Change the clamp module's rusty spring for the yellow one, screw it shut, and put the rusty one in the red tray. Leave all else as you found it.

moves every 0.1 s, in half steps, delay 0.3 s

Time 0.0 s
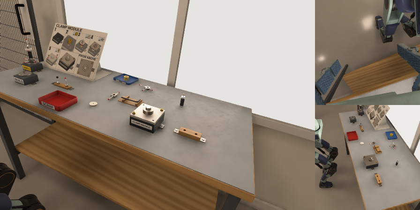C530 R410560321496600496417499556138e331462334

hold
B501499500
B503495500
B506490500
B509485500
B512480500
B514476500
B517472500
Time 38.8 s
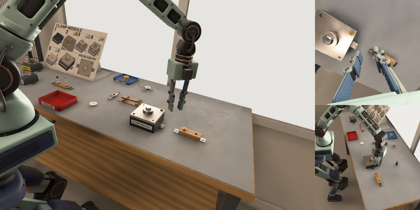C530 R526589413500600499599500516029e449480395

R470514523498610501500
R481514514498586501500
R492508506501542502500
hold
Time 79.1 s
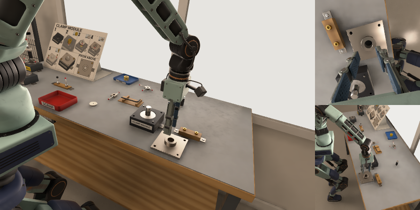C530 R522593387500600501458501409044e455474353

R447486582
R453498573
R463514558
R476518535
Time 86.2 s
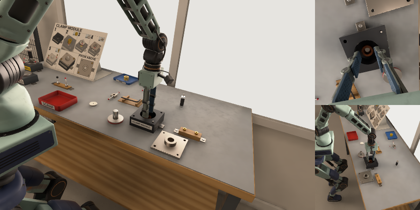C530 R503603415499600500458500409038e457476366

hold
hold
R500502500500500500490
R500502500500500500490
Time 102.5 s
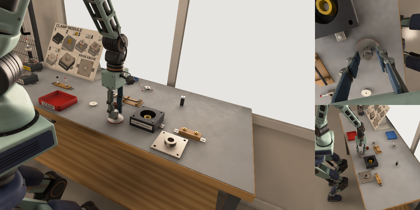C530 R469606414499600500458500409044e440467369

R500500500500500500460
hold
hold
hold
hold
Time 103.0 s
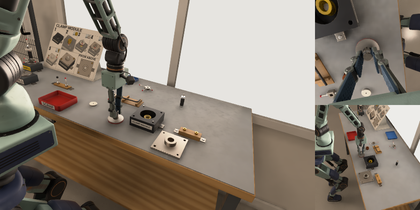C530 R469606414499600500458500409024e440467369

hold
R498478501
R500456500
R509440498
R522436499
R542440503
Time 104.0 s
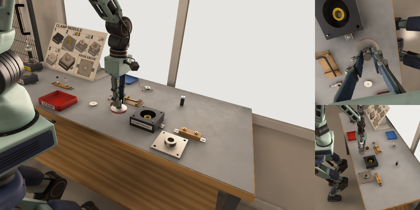C530 R474591415499600500458500409023e431463365

R585506503
R567518499
R544524499
R522516499
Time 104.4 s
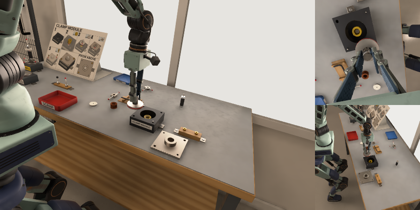C530 R491587415499600500458499409023e441466364

hold
hold
hold
R501510502
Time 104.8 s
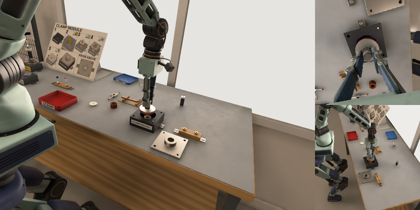C530 R502591415499600500458499409023e450471365

R503520500
R504524499
R502520499
R500518500
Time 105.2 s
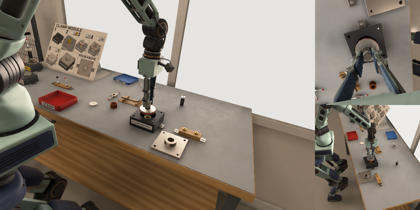C530 R502592415499600500458500409023e450471365

R501516502
R500512500
R500506500
R500502500502500499500
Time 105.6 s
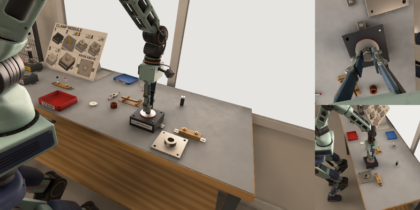C530 R503597415499600500458500409023e453473366

hold
hold
R501502502500500500517
hold
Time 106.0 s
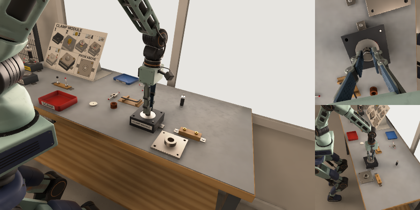C530 R503598415499600500458500409023e454474366

hold
hold
R499498498
R500484500
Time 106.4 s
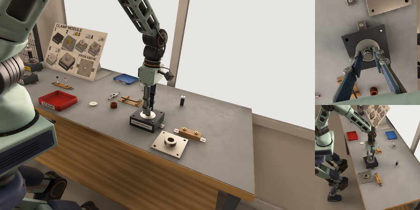C530 R503599415500600500458500409036e454474366

R500468500
R501462502
R503466498500500500508
R518470477
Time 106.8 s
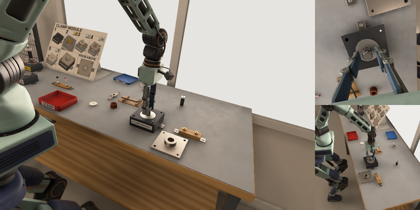C530 R503597415500600500458500409041e454473366

R532476453500500500517
R541488434
R545500426501500502509
R549510426
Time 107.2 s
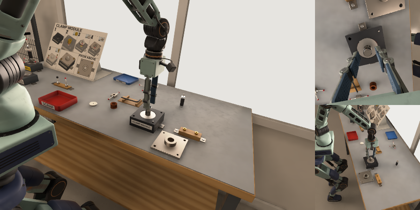C530 R505590413500600500459500409046e450471364

R552520426
R550530430
R548538434
R537542450499500498500
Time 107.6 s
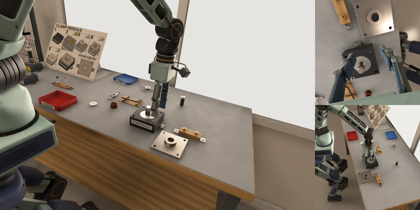C530 R514589398499600501458501409066e452472357

R522540469
R508524487
hold
R500500500
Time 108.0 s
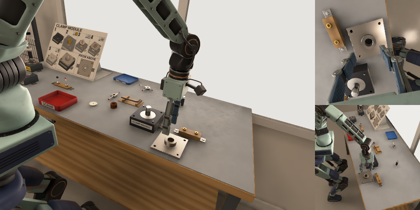C530 R524597384499600501458501409066e459477352

hold
R500504500
R502518499
R505534496
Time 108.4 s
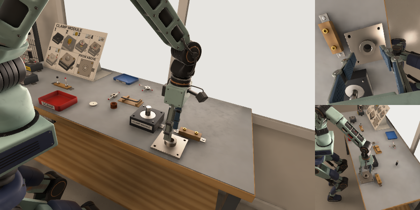C530 R525600382499600501458501409066e461478351

R505538496
R502534496
R502522499
R502512499
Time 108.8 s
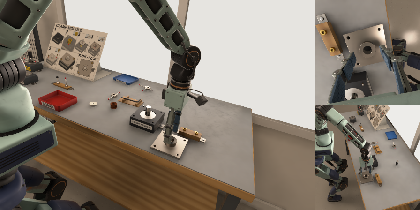C530 R526604382499600501458500409066e463480351

hold
R500502500
R500500500500500500460
R500500500500500500460
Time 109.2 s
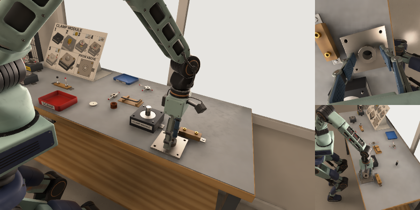C530 R526609382499600501458500409066e466482351

R500500500500500500460
R500500500500500500460
R500500500500500500460
R500500500500500500490
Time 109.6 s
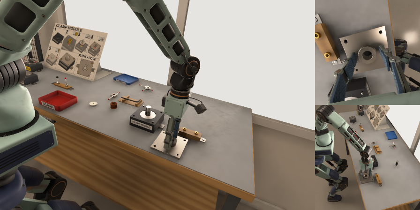C530 R526609382499600501458500409055e466482351

R500500500500500500490
R500500500500500500490
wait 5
R502480499
R502460499
R501436504
R494420509
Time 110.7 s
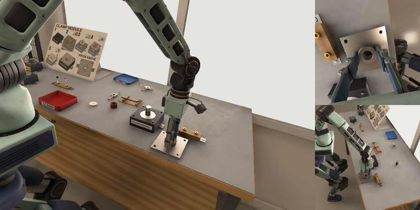C530 R526609382499600501458500409046e466482351

R487414522
R474418539
R461434557
R453448568
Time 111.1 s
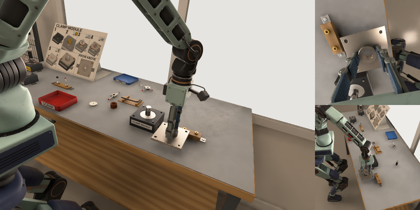C530 R526596383499600501458500409046e460478351

R448464574
R448476574
R447488575
R449500571
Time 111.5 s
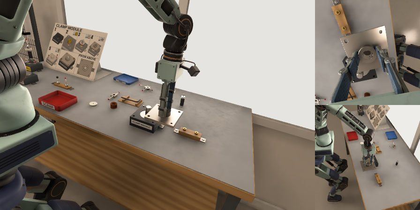C530 R517584396500600500458500409046e451471356

R461512554
R473518538e513508510
R488510517e512508503
hold
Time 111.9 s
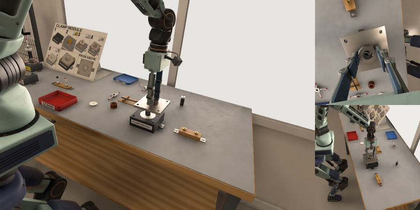C530 R506584412500600500458500409046e447469362

hold
hold
hold
R500492500
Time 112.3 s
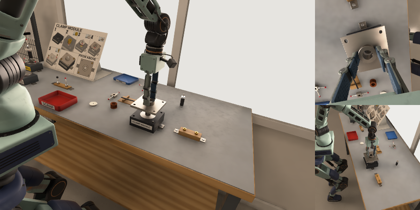C530 R503587415499600501458500409046e449470363

R500494500
R499496498500498500500
R499502498
R499508498
R499510498
R499508498
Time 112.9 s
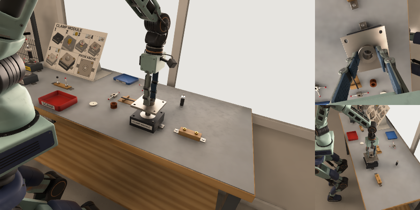C530 R503587415499600501459500409046e449470363

R499506498
R499502498
R500498500
hold
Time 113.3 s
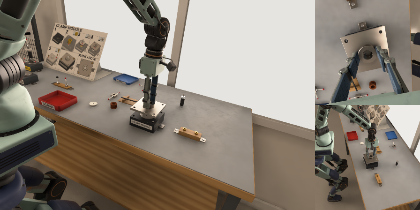C530 R503590415499600501459500409046e450471364

R500494500
hold
hold
R500506497
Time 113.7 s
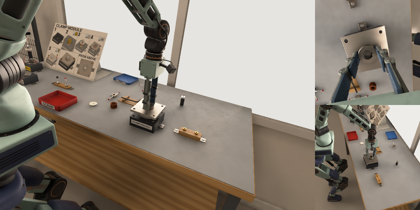C530 R503592415499600501459500409046e451472364

R500520497
R502522499
R502516499
R500508497
R500504497
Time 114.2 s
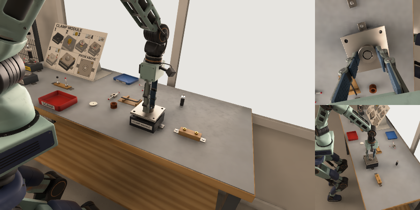C530 R504595415499600501459500409046e453473364

R500502497
hold
hold
R500508497500500500515
hold
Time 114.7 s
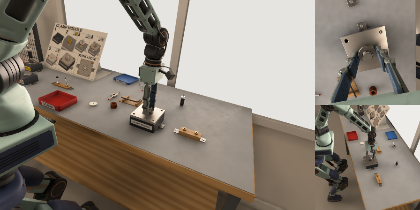C530 R503597415499600501459500409046e454474365

hold
hold
hold
hold
R500484500
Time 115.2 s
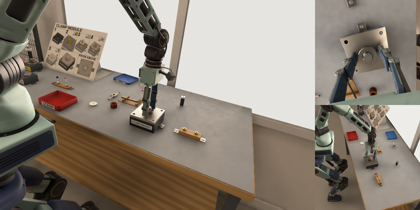C530 R504598414499600501459500409061e455474365

R498454501
R516444495500498500491
R548462484500492500500
R575484473500488500483
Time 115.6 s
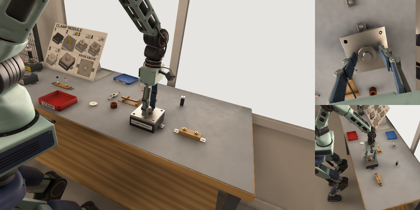C530 R504597414499600501459500409061e454474365

R588494464500488500500
R590500463500488500490
R591506464500488500500
R589514465499488498488
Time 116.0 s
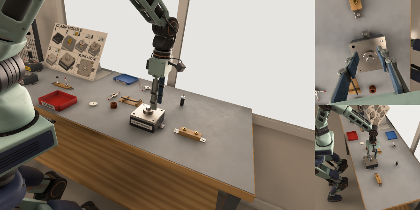C530 R513589411499600501464500407044e455474362

R585520466499488498500
R583528467500488500500
R584540469500488497500
R574546475500488497500
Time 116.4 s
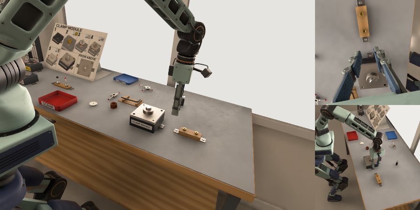C530 R533590404499600500473500404029e466482359

R551544482500488497500
R529534488500490497500
R511514494
hold
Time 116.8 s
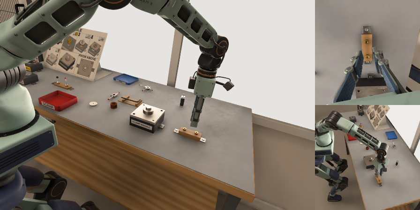C530 R551599397498600500483500401026e479498358

R500498500
hold
R498510501
R495524504
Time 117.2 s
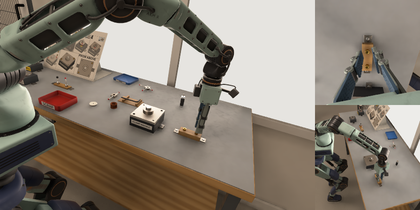C530 R554602396499600500487500401026e480499357

R495530504
R496520501
R497508500
hold
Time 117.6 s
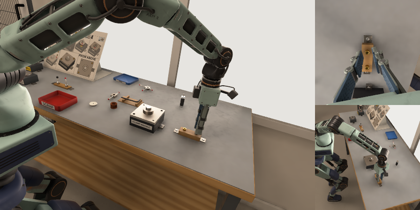C530 R553604396500600500486500401026e481500357

hold
R500500500500500500474
hold
hold
hold
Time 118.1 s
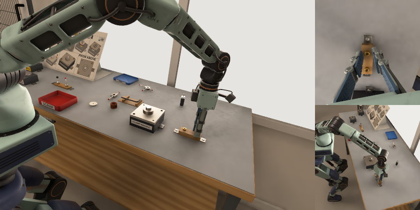C530 R553607396500600500486500401026e481501358

hold
hold
hold
hold
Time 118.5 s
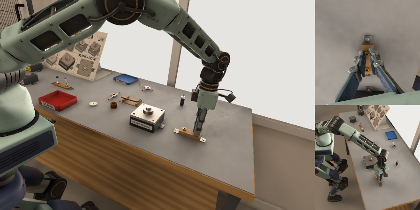C530 R553607396500600500486500401011e481501358

R500476500
R497452500500498500500
R483438508500488500500
R464442519500476500500
R444452535498470501500
R428462547498470501500
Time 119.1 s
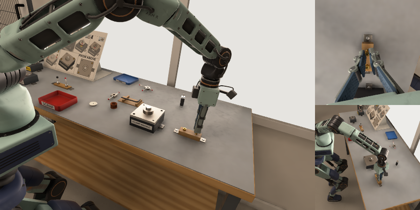C530 R553602396500600500487500401011e480498357

R419470556500470503500
R419478559501470502500
R420490560501470502500
R421502557500472503500
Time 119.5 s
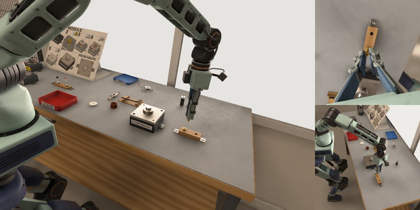C530 R541591403500600500507500400011e472488357

R436514548500472503500e492492509
R453520538501472502500e501500504
R474516519501484502500e502502503
R492506506500496500500e500502500
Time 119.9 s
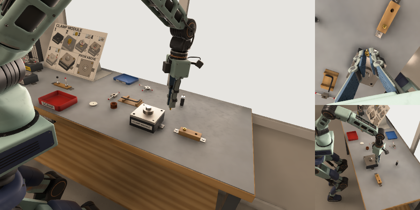C530 R523589416500600500529500404011e465481361

hold
hold
R500510500
R501522502
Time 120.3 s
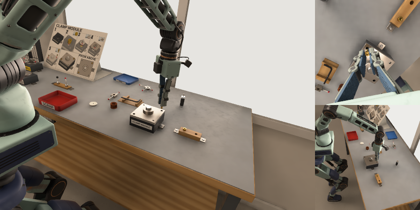C530 R516592421499600500541500409011e465481362

R501524502
R501518502
R500512500
R499508498
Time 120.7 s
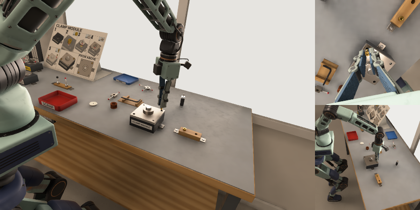C530 R516594421499600500541500409011e466482362

hold
hold
R498500501500550500500
R498500501500600500500
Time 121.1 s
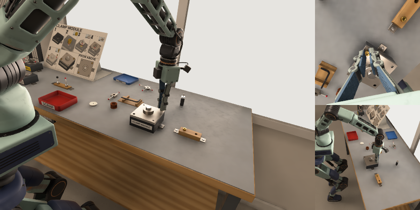C530 R517597421499600500541500409011e467484362

R498500501500618500500
R498500501500618500500
R498500501500616500500
R498500501500618500500
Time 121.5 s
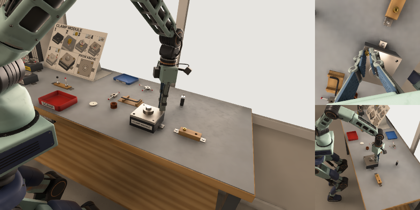C530 R517597421500600500506500400011e465482365

R498500501500620500500
R498500501500618500500
R498500501500620500500
R497500500501618502500
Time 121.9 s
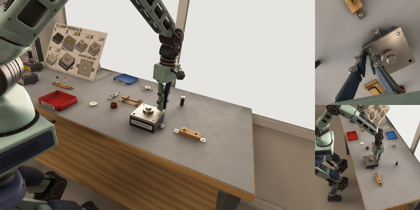C530 R517597420500600501419501442011e459479373

R497500500501618502500
R497500500498618501500
R497502500498618501500
R497502500501618502500
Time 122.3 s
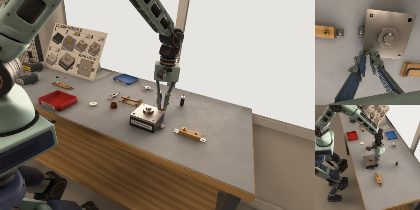C530 R517597419501600501401501517011e457478378

R497502500501618502500
R496502501498620501500
R496502501498616501500
R496502501500618500500
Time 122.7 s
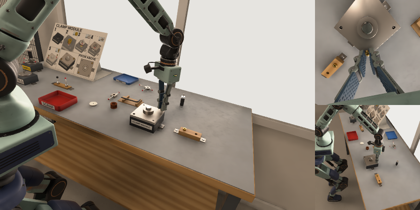C530 R516597419501600501451500587011e453478384

R497502502501620502500
R497502502501620502500
R498502501500618500500
R500502503500616500500e489508526
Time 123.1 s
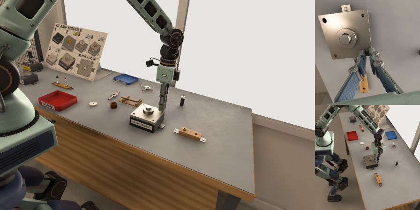C530 R515597420501600500549500587011e449479392

R500502503500618500500
R500502503500618500500
R500502503500608500500
R501504502500594500515
